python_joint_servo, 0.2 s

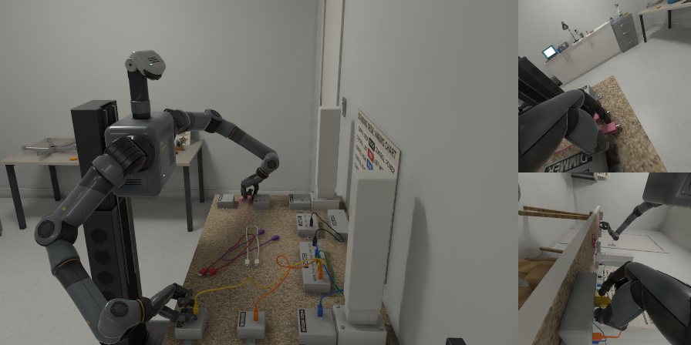R joints -45 28 25 89 -49 78 7, 282 -442 54, 88 11 -47, 4 95 30, 11, tips 17 27 123, 25 66 125, 6 44 75, -13 40 66. L joints 47 75 -78 69 -83 94 11, 394 467 16, -2 13 -99, 99 12 0, 9, tips 17 -29 123, 25 -64 125, 6 -44 75, -13 -40 66. Torso joints 648. Base. Camera 497 -1399 808, -3 94 -34, 100 3 0
right.servo_j([-0.777, 0.486, 0.429, 1.548, -0.861, 1.359, 0.121])
right.gripper.move(0.011)
right.move_thumb(0.017, 0.027, 0.123)
right.move_index(0.025, 0.066, 0.125)
right.move_middle(0.006, 0.044, 0.075)
right.move_ring(-0.013, 0.040, 0.066)
left.servo_j([0.814, 1.316, -1.366, 1.205, -1.455, 1.641, 0.186])
left.gripper.move(0.009)
left.move_thumb(0.017, -0.029, 0.123)
left.move_index(0.025, -0.064, 0.125)
left.move_middle(0.006, -0.044, 0.075)
left.move_ring(-0.013, -0.040, 0.066)
torso.move(0.648)
base.move(0.000, 0.000, 0.000)

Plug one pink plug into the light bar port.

right.servo_j([-0.778, 0.485, 0.429, 1.549, -0.862, 1.359, 0.121])
right.move_ring(-0.013, 0.041, 0.066)
left.servo_j([0.812, 1.316, -1.367, 1.204, -1.455, 1.638, 0.185])
left.gripper.move(0.002)
left.move_thumb(0.017, -0.033, 0.123)
left.move_index(0.025, -0.059, 0.125)
left.move_middle(0.006, -0.044, 0.074)
